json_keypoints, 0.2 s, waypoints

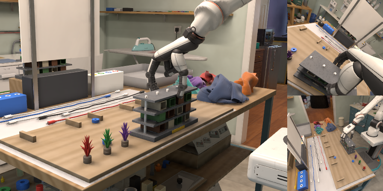R 521 56 997, 1 -3 -100, 100 1 1, 79, tips 22 16 177, 34 117 178, 9 117 178, -14 61 79, -31 60 72. Base. Camera -74 975 1233, 59 -78 -23, -79 -61 3
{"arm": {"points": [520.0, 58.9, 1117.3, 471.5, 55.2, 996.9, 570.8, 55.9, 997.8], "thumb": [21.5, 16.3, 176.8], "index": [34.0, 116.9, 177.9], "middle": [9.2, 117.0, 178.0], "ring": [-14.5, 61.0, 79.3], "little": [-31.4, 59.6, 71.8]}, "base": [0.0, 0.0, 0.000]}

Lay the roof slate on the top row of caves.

{"arm": {"points": [519.3, 59.6, 1117.9, 478.6, 56.9, 997.3, 563.3, 57.6, 998.5], "thumb": [22.7, 40.2, 173.8], "index": [32.9, 104.0, 176.9], "middle": [8.8, 106.1, 176.0], "ring": [-14.8, 61.4, 79.1], "little": [-30.6, 58.8, 72.8]}, "base": [-0.3, 0.8, 0.000]}
